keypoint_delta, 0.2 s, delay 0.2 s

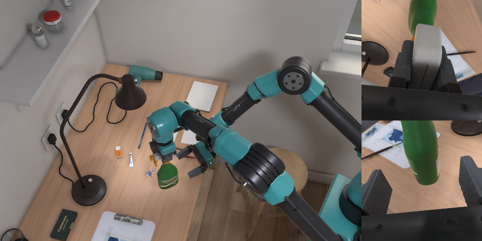R -25 1363 892, -88 21 -43, -44 0 90, 88. L -98 1246 857, 0 100 0, 44 0 -90, 24. Camera 1551, -3 77 63, 100 3 0

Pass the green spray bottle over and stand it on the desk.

R456513476499500501500499501 L500498500497501507504501493
